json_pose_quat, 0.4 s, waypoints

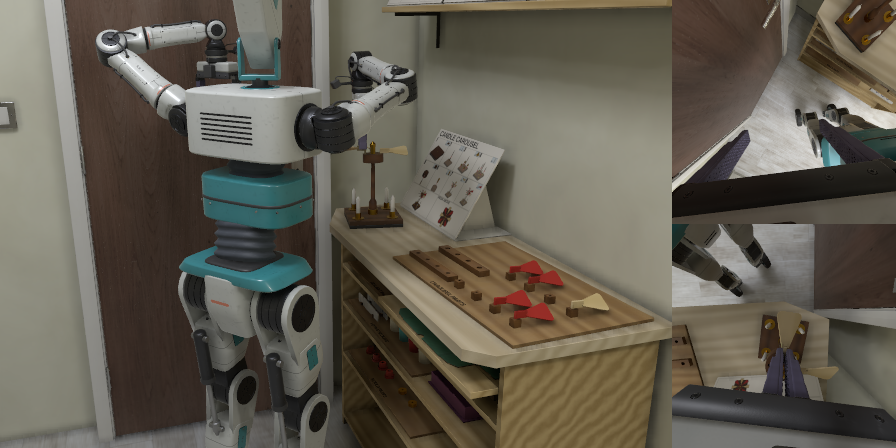R 533 -22 1100, 1 -1 -100, 77 64 0, 5. L 262 326 1198, 0 0 -100, 0 -100 0, 128. Base. Camera -1308 -1155 1492, 79 53 -29, 56 -83 -1
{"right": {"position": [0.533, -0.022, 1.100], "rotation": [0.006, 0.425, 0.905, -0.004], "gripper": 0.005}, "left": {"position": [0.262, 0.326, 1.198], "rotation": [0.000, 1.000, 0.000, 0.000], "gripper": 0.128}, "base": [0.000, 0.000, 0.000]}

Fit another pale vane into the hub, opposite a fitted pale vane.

{"right": {"position": [0.533, -0.022, 1.096], "rotation": [0.004, 0.428, 0.904, 0.000], "gripper": 0.000}, "left": {"position": [0.263, 0.327, 1.198]}}
